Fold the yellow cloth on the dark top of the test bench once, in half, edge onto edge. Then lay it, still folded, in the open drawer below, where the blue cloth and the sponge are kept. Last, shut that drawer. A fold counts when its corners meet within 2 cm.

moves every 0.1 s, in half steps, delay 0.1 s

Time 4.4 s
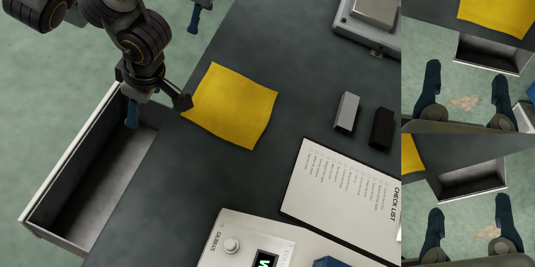C562 R493652341500600500459500409072e460577392 L521657405500600500459500409072e513585464

hold
B504497500
B513489500
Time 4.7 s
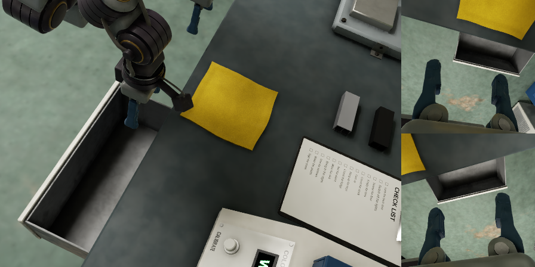C562 R493652341500600500459500409072e460577392 L521657405500600500459500409072e513585464

B525478500
B535470500
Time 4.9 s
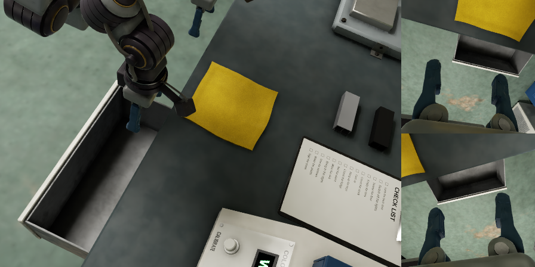C562 R494652337500600500459500409072e461577389 L523657401500600500459500409072e514585461

B540466500
B540466501
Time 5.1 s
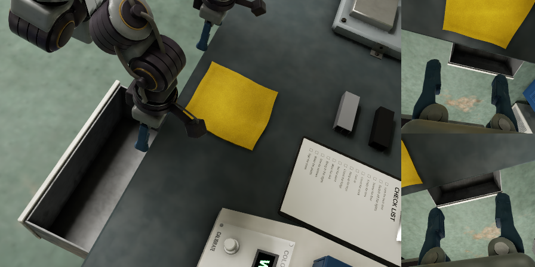C562 R499652327500600500459500409072e465577381 L528657391500600500459500409072e518585453

B535471501
B525479500
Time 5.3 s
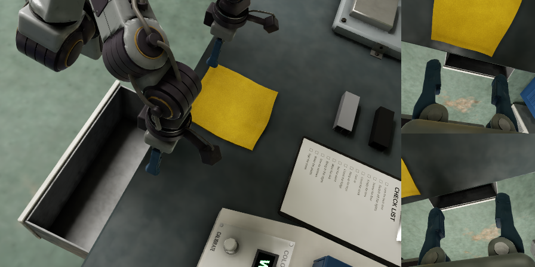C562 R504652316500600500459500409072e470577370 L533657380500600500459500409072e523585442

B512490500
hold
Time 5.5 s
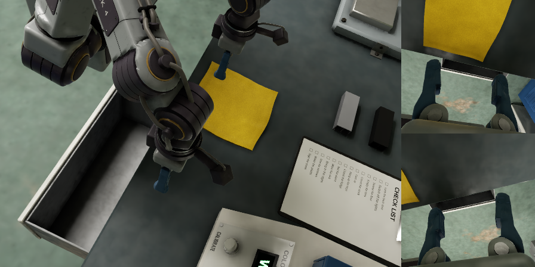C562 R507652310500600500459500409072e474577363 L536657374500600500459500409072e527585435

hold
hold
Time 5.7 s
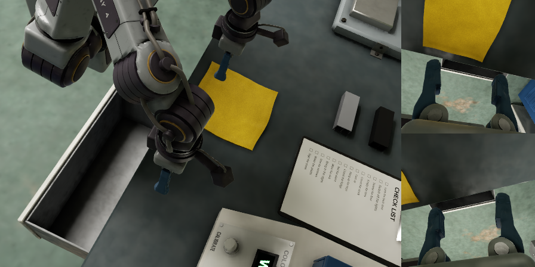C562 R507652311500600500459500409072e474577362 L536657375500600500459500409072e527585434

hold
hold
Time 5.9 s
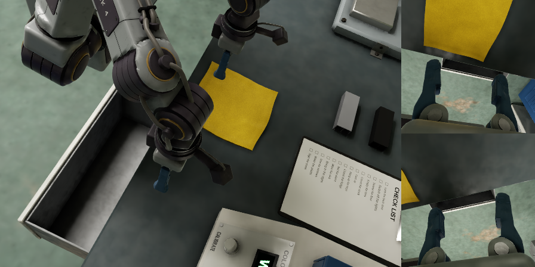C562 R507652311500600500459500409072e474577362 L535657375500600500459500409072e527585434

hold
R506504506500494500500 L504502501500506500500
R514508512500488500496 L511506503500514500496
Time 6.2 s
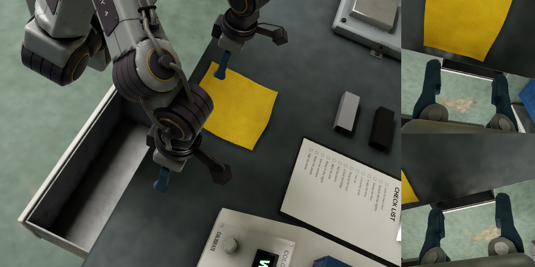C562 R507652311500600500459500409072e474577362 L535657375500600500459500409072e527585434

R524514522500478500500 L520510506500524500500
R533518529500468500493 L525514509500532500493
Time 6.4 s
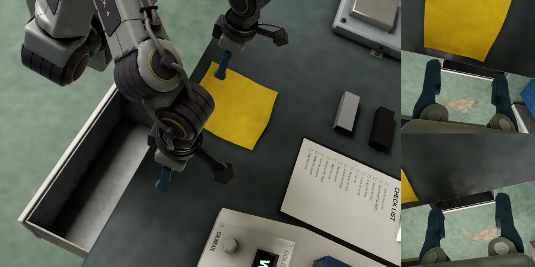C562 R508652312500600500462500408072e474577362 L536658375500600500456500410072e527585434

R540522536500462500500 L531516509500540500500
R545522538500458500497 L532518510500544500497
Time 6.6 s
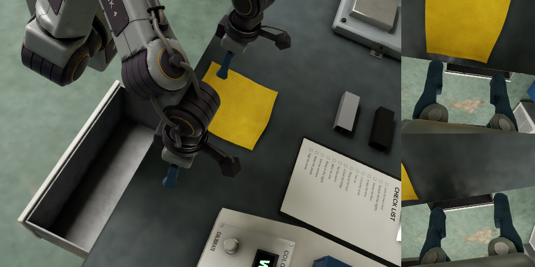C562 R510654314500600500470500405065e476578363 L538659376500600500448500415065e528586435

R546524539500458500500 L535518511500544500500
R546524539501456499497e513506499 L535520511500544500497
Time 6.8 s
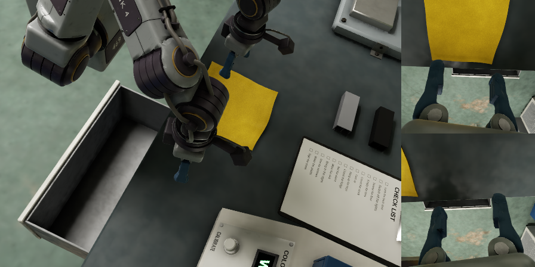C562 R514656317500600500482500402062e478579364 L541660377500600500437500422062e528586435

R547524540501456499500e507502493 L535520511500544500500
R545524540501456499497e506502489 L534520512500546500497
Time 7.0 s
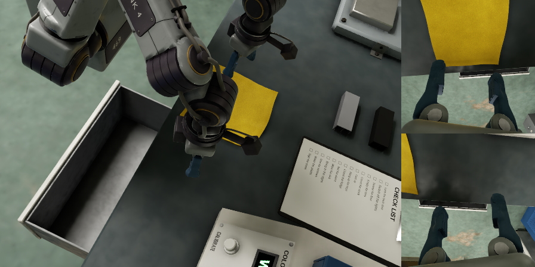C562 R518658321500600500495500400059e480580365 L544662378500600500427500432059e529586435

R546524539500458500500e510504490 L534518512500546500500
R546524539500458500497e513504490 L535518511499544499497
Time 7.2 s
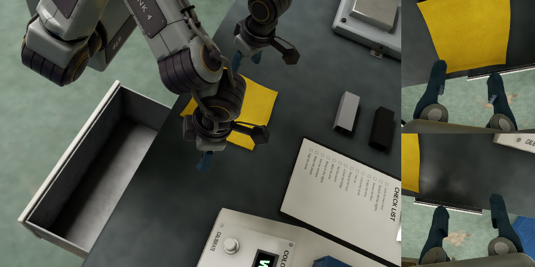C562 R522660324500600500509500400057e480580364 L547664379499600500418500442057e529586435

R546524539500458500500e514506489 L535518511499544499500
R546524539501456499497e517508489 L535520511500544500497
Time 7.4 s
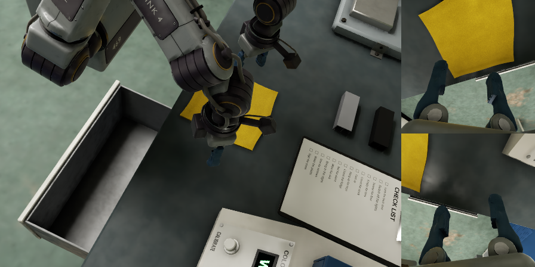C562 R527662328499600500522500402054e482580363 L550666380499600500411500455054e530587435

R545524540501456499500e519510490 L535520511500544500500
R546524539501456499497e521510490 L534518509500544500497
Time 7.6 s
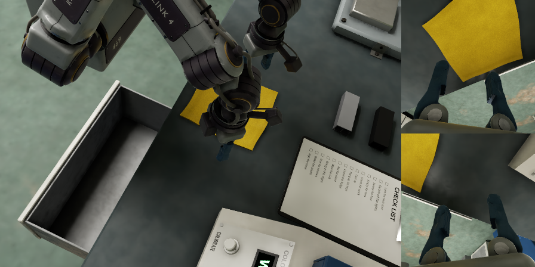C562 R531665331499600500534500406051e483581362 L554667381500600500406500467051e530587434

R546524542500458500500e523512489 L535518511499546499500
R546524539499458499497e524514491 L534518512501546499497
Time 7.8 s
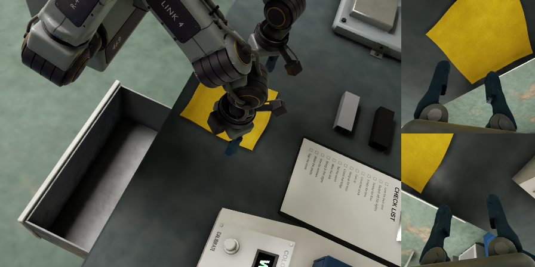C562 R535667335499600500547500412048e485582361 L557669382499600500402499480048e531588434

R546524539500458497500e526516492 L534520512501544499500
R546524539501456499497e528518492 L535520511500544500497
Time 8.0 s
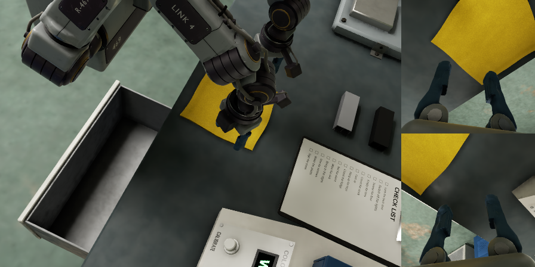C562 R539669338499600500558500418045e487583360 L560671383500600500400500495045e532589433

R545524540500456500500e531520492 L535518511499544499500
R546524539500458500497e530522493 L535518511499544499497
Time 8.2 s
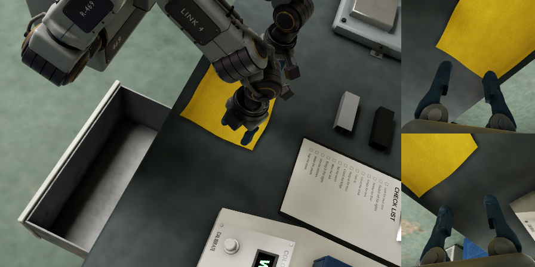C562 R543671342500600500568500427042e490585359 L563672383500600500400500508042e532590432

R543524539501458499500e530524496 L532518510500544500500
R540522536501462499500e528524498 L531518509500540500500
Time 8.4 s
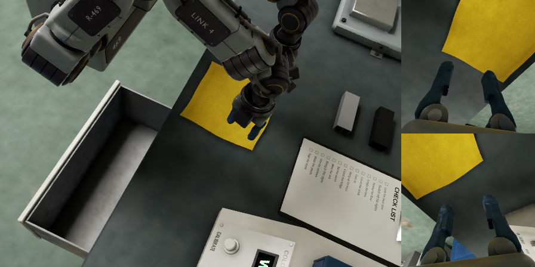C562 R547673345499600500577501437039e493587359 L566674384500600500402500522039e533590432

R535518530501468499500e523520498 L525514506500534500500
R525514520499478499500e517514497 L520510506499524499500
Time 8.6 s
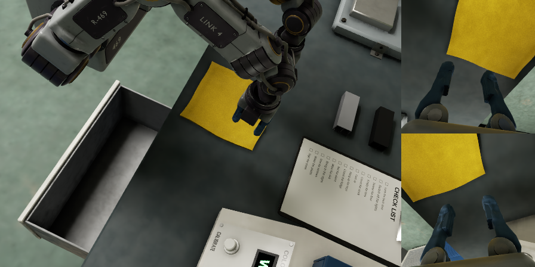C562 R551675348499600500585501447039e495589359 L569676385500600500406499534039e534592431

R514508512499486499500
L504502501500506500500
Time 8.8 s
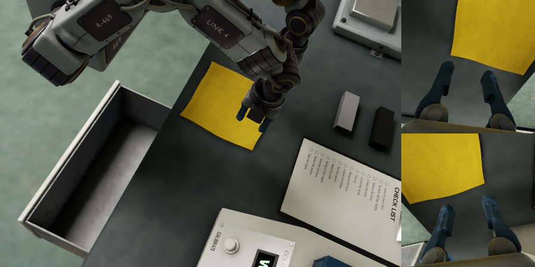C562 R553677351499600500589501454039e497591358 L571677386500600500409500542039e535592430

hold
hold
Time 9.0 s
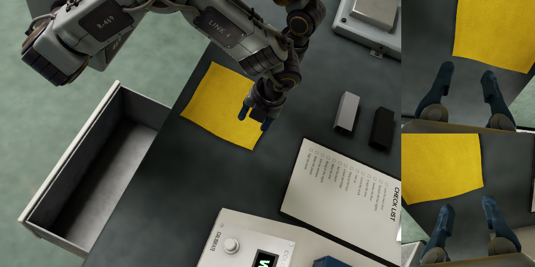C562 R554677351500600500590500456039e498591358 L571677386500600500410500544039e535592430

hold
R504516499501502501500 L504516499
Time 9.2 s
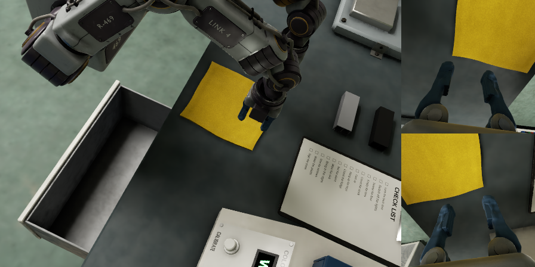C562 R554677351500600500590500456039e498591358 L571677386500600500411500545039e535593430

R510534496503502503500e522522479 L511532497501500501500
R516558493504502507500e537540472 L518556496503500506500
